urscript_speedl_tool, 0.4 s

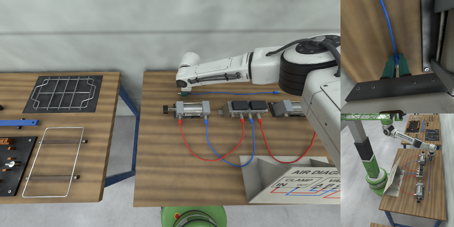R 80 620 367, 0 100 0, -3 0 -100, 14. Base. Head 0 69. Camera 1493, 0 93 36, 100 0 0

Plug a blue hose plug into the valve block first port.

speedl(in_tool([0.006, -0.003, -0.043, 0.00, 0.00, 0.00]), a=5)
rq_move(255)
set_base([0.000, 0.000, 0.000])
set_head([0.00, 0.00])
